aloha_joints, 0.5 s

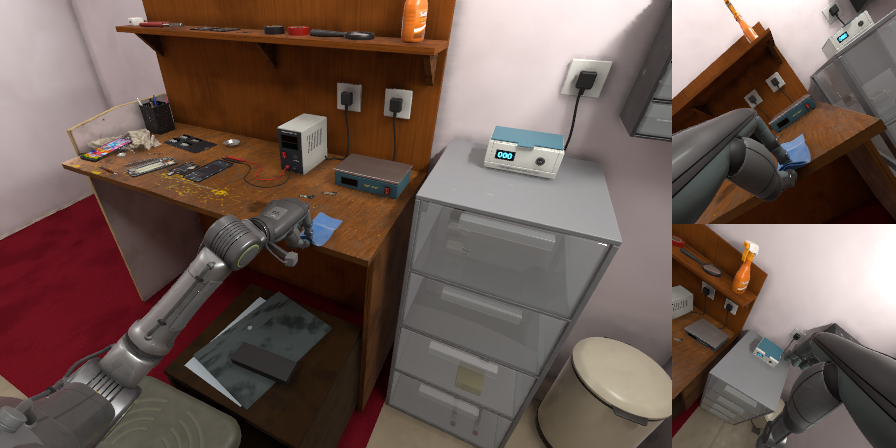R joints 121 10 35 14 -116 24, 710 10 1334, 0 0 -100, 100 0 0, 114, tips 18 -13 147, 25 124 148, 5 125 149, -15 125 145, -33 123 122. L joints 17 37 117 19 -61 24, 701 407 779, 55 0 -84, -84 -1 -55, 0, tips 19 -38 147, 22 -55 148, 7 -52 81, -11 -48 72, -25 -47 65. Torso joints 521. Head 27 34. Camera 134 43 1269, 74 37 -56, 45 -89 0
[0.294, 0.653, 2.043, 0.332, -1.062, 0.421, 0.00, 0.019, -0.038, 0.147, 0.022, -0.055, 0.148, 0.007, -0.052, 0.081, -0.011, -0.048, 0.072, -0.025, -0.047, 0.065, 2.119, 0.169, 0.615, 0.244, -2.022, 0.426, 1.00, 0.018, -0.013, 0.147, 0.025, 0.124, 0.148, 0.005, 0.125, 0.149, -0.015, 0.125, 0.145, -0.033, 0.123, 0.122, 0.521, 0.470, 0.593]

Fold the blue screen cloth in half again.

[0.558, 0.669, 1.862, 0.547, -1.548, 0.328, 0.00, 0.019, -0.052, 0.144, 0.023, -0.044, 0.143, 0.007, -0.053, 0.075, -0.012, -0.050, 0.067, -0.025, -0.048, 0.062, 2.119, 0.169, 0.617, 0.245, -2.023, 0.426, 1.00, 0.018, -0.013, 0.147, 0.025, 0.124, 0.148, 0.005, 0.125, 0.149, -0.015, 0.125, 0.145, -0.033, 0.123, 0.122, 0.521, 0.471, 0.592]
